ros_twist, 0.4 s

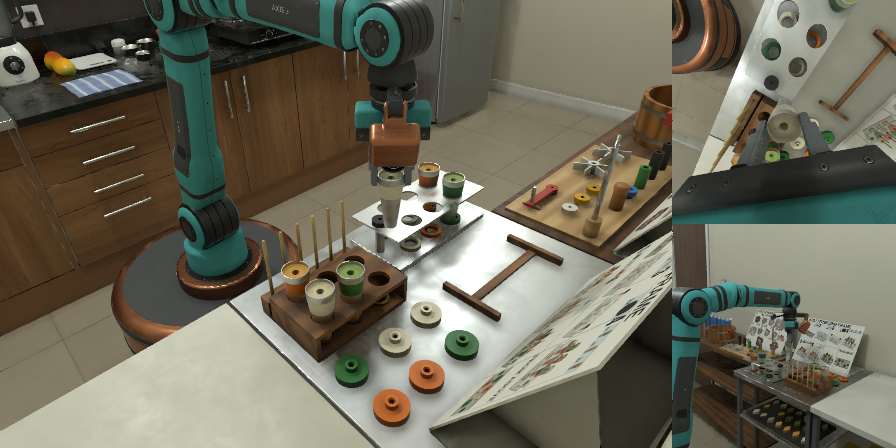R 701 -136 195, -1 -1 -100, 89 46 -1, 43. Camera 997 -751 570, -46 69 -56, 85 52 -5

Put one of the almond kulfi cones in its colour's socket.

twist: {linear: {x: -0.056, y: 0.236, z: -0.001}, angular: {x: 0.00, y: 0.00, z: 0.00}}
gripper: {position: 0.032}
